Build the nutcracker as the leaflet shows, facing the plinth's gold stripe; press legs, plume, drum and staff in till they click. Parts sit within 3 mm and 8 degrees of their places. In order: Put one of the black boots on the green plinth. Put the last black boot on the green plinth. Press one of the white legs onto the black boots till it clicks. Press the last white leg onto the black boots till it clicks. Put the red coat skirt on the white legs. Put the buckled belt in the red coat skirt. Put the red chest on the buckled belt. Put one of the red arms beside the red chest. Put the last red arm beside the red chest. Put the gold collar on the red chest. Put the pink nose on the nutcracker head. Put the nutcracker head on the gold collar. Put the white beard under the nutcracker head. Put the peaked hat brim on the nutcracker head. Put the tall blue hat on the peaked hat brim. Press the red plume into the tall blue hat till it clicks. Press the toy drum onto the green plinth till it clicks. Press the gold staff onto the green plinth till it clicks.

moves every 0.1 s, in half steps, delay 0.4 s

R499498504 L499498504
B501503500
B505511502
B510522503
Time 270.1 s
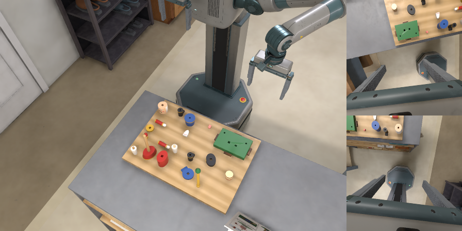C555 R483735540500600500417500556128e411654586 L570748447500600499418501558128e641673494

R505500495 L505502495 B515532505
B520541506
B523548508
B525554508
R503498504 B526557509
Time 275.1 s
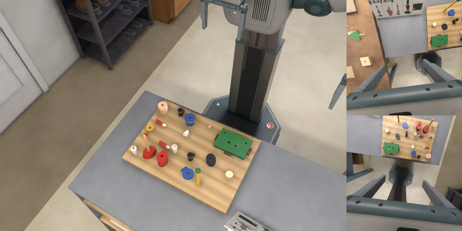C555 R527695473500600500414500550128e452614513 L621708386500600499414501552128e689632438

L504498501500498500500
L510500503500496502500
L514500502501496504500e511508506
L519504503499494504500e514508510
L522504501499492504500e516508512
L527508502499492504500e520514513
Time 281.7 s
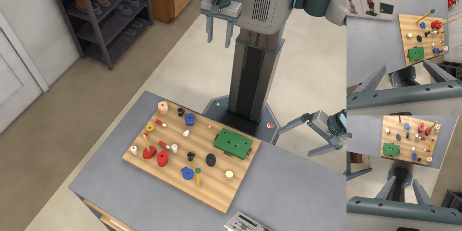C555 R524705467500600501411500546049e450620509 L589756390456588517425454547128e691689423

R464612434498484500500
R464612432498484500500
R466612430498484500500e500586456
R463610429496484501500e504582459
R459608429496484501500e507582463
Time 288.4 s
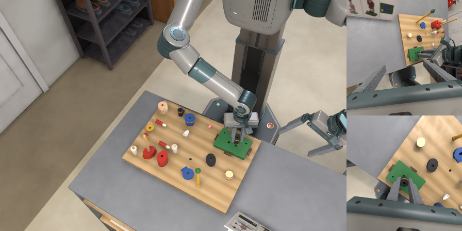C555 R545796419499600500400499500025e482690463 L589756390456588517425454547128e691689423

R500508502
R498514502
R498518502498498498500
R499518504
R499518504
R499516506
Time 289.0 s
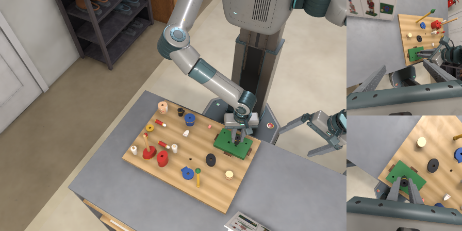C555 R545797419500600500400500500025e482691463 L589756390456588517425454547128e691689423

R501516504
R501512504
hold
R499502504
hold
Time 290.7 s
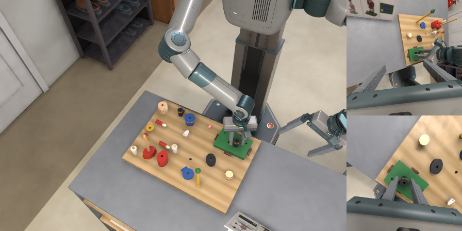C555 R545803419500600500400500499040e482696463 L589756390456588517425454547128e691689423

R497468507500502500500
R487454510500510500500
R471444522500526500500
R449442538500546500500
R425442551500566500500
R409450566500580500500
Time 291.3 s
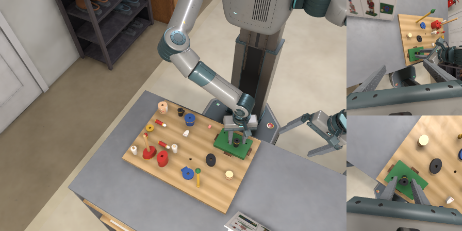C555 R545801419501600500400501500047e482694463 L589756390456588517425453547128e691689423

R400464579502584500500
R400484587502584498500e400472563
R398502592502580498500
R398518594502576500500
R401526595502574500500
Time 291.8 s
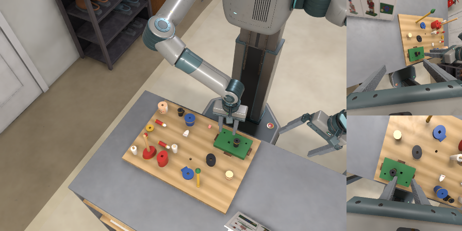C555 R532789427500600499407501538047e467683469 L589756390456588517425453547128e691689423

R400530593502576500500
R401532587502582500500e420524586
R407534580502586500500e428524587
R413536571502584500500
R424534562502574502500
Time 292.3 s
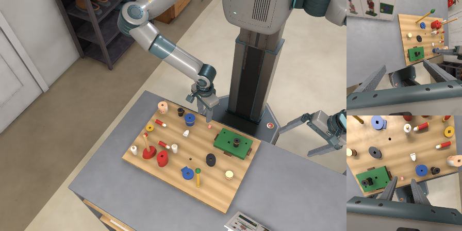C555 R509789446500600499448501585047e444680486 L589756390456588517425453547128e691688423

R442528545500556502500
R464516528500536502500
R484508514
R495502505500506500500
hold
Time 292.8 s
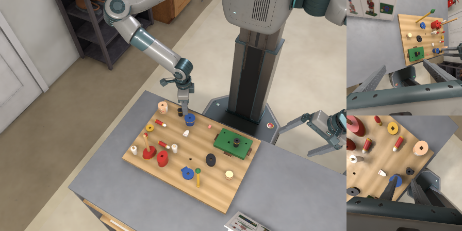C555 R487797463501600500510500599047e427686506 L589756390456588517425453547128e691688423

hold
hold
R498510502
R496524503
R496538503
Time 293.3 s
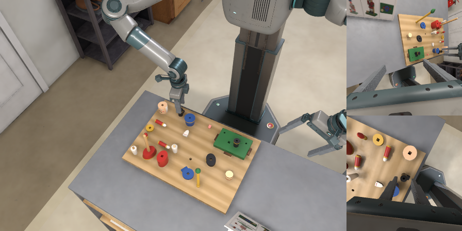C555 R482800467500600500526500596047e424689511 L589756390456588517425453547128e691688423

R498542502
R498534502
R500524502
R498512502
hold
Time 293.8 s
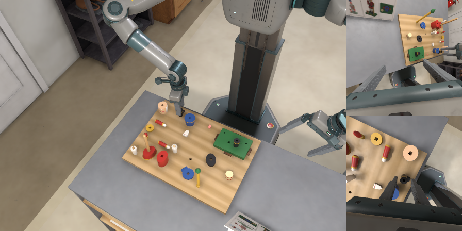C555 R482805467500600500526500596047e424692511 L589756390456588517425454547128e691688423

hold
hold
R501498504498500500460
R501498504498500500460
R501498504500500500460
R498500502500500500490
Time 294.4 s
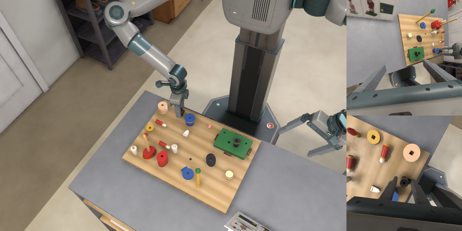C555 R482809466500600500526500596047e425696511 L589756390456588517425454547128e691688423

R498498502500500500490
R498498502500500500490
R500496502e501490494
R500490502
R500478502
R500462502
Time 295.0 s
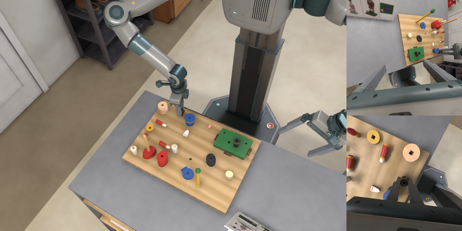C555 R482809467500600499526501596026e424696511 L589756390456588517425454547128e691688423

R505444507
R514430516
R533424521500500502500
R554426524e514460474
R574442505e532470445
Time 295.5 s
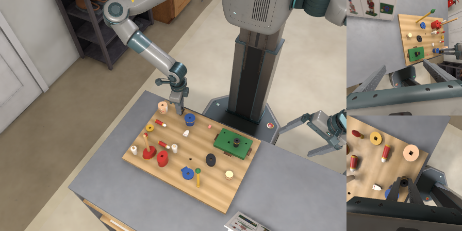C555 R482804466500600500526500596026e424693511 L589756390456588517425453547128e691689423

R585460472500500502500e553482420
R592480436e572498401
R594492410e584504395
R592500398
R592506396500498498500
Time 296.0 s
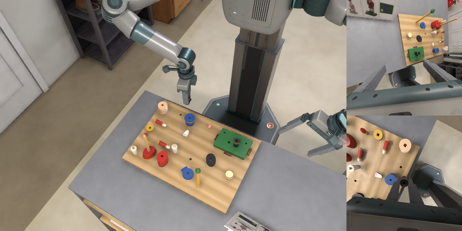C555 R493789469499600499526501596026e426684507 L589756391456588517425454547128e691688423

R590512396
R590518394
R584526399
R577534404498500498500e595538442
R561536422
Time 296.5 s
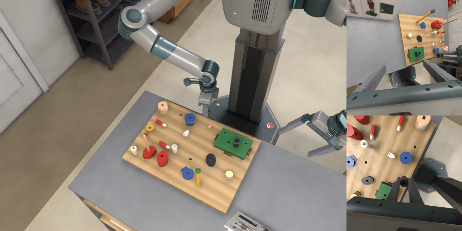C555 R514789447498600501526499597026e444685485 L589756390456588517425454547128e691689423

R543528445497500496500
R522516471
R506506489
hold
R500500502498500500500
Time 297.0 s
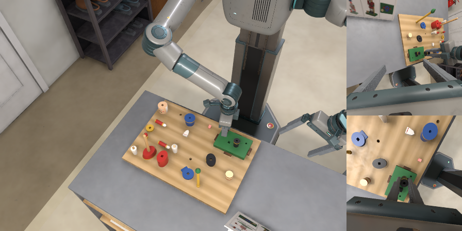C555 R532795426499600502526499597026e466693470 L589756390456588517425454547128e691689423

R500500502
hold
R500500502
R504502499
R508506499
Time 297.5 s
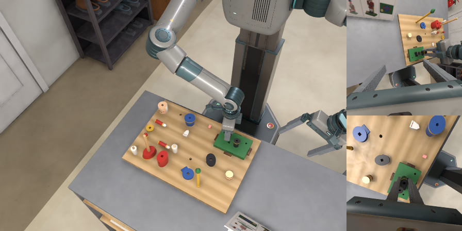C555 R534797423500600500526500597026e470695468 L589756390456588517425454547128e691689423

R510510499
R508514501498500502500
R504518501
R503518504
R501518504
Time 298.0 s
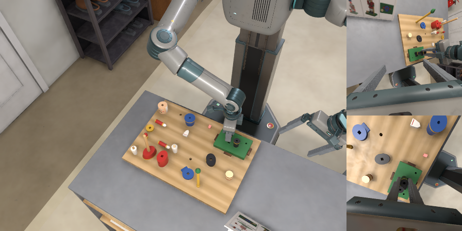C555 R535798422500600500525500597026e471696468 L589756390456588517425454547128e691689423

R500514502
R500510502
R500506502
hold
hold
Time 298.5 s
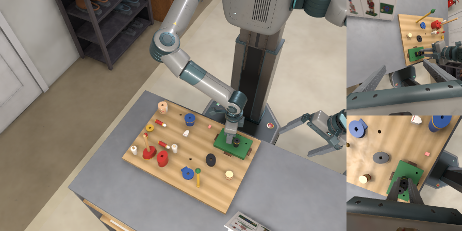C555 R536803422499600500526501597026e473699467 L589756390456588517425454547128e691689423

R500498502
hold
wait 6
R499498504500500500522 L508502501502502500500
L516506498506502499500
R499494504 L521508495510502499500
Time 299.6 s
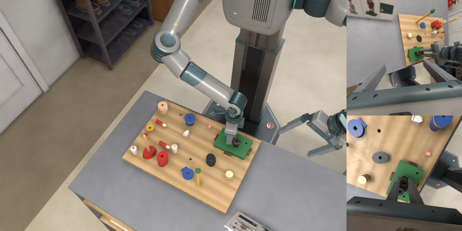C555 R537803422499600500525501597026e474700467 L589756390456588517425454547128e691689423

R499486504 L521508495510502499500
R494470503500502498500 L514504498
R488456502500506498500
R465446499500518500500
R439444497500530500500
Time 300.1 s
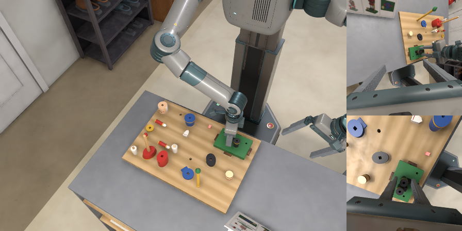C555 R537803422499600500525500597048e474700467 L592758389457588521425452546128e691689423

R404452492500546500500
R381462489500558500500
R365478489500566500500
R359490490500568500500
R357504488500570500500
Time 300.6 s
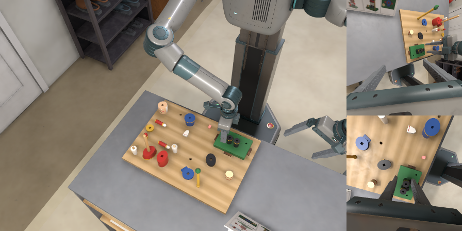C555 R529793421499600500538501592048e468693469 L593758389457587523426451545128e691689423

R359512486500568500500
R367522487500564500500e459514536
R381530489498558500500
R412528495498544500500
R441520498498530500500
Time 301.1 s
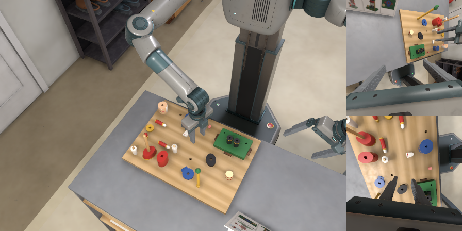C555 R497790418500600500580500560048e450690480 L593758389457587523425451545128e691689423

R470508500500516502500
hold
hold
hold
hold
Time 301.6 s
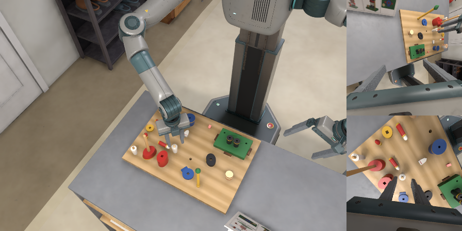C555 R475796416500600500596500527048e442694487 L593758389457587523425451545128e691690423

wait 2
R499510504
R497524505
R497540505498500500500
R496546503
R499548504
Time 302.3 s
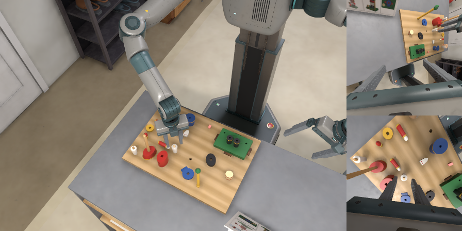C555 R475796416499600500597500526048e442694487 L593758389457587523425451545128e691690423

R501540504
R501530504
R500518502
R498508502
hold
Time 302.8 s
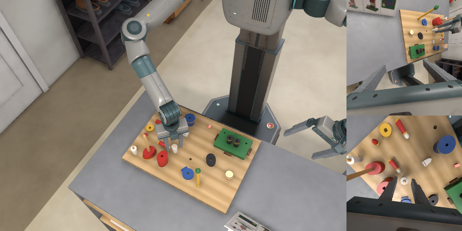C555 R474805416499600500597501526048e444700487 L593758389457587523425451545128e691690423

hold
hold
R500498502500498500460
R500498502500498500460
R501498504500500500461
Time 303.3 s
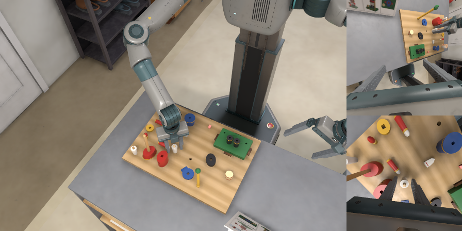C555 R474809416499600500597501526048e445703487 L593758389457587523425451545128e691690423

hold
hold
hold
R498496502
R500492502
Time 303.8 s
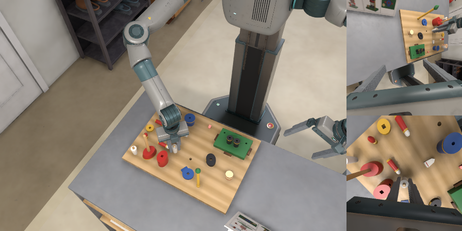C555 R474809416499600500597501526025e445703487 L593758389457587523425451545128e691690423

R500484502
R501468504
R503452506
R517442504
R539442504
R575446501500500500500
R605452501e541470460
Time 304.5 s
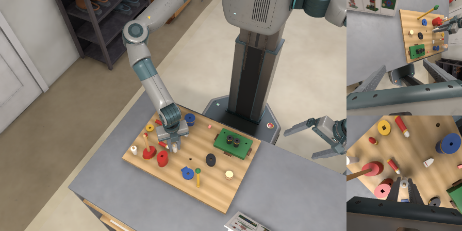C555 R474807416499600500597501526025e444701487 L593758389457587523425451545128e691690423

R625452500
R635452499
R641454498500500500500
R643456497
R642468502
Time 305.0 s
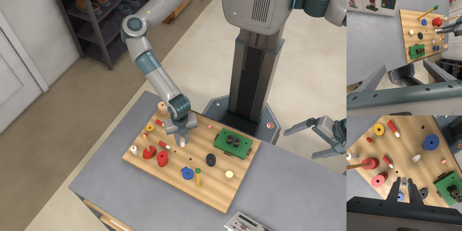C555 R486795416499600499597501526025e446693484 L593758389457587523425451545128e691689423

R639482510
R630500518
R616512522e579510462
R586516522e561512473
R557512516
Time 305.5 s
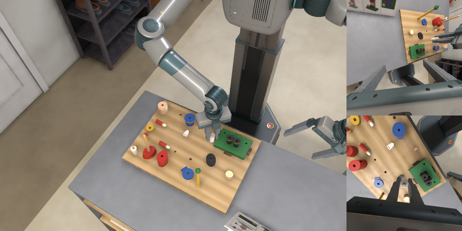C555 R518785415498600499597502526025e462688472 L593758389457587523425451545128e691689423

R528506510
hold
hold
hold
hold
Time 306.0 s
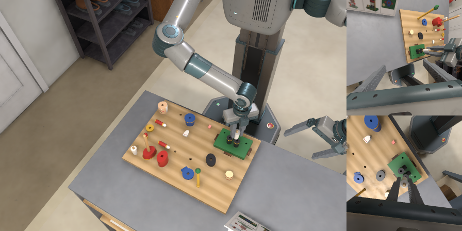C555 R542787419498600499597502526025e477690464 L593758389457587523426451546128e691690423

R498502502
R496506501498500502500
R494512499
R496516499
R496518501
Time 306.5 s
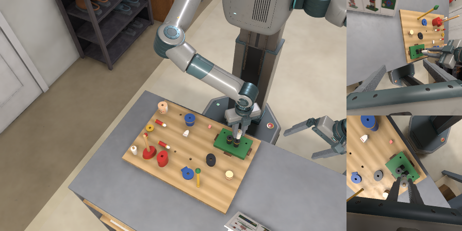C555 R544787419499600499597501526025e478690464 L593758389457587523425451546128e691690423

R498518502
R499518504
R501516504
R501512504
R500508502
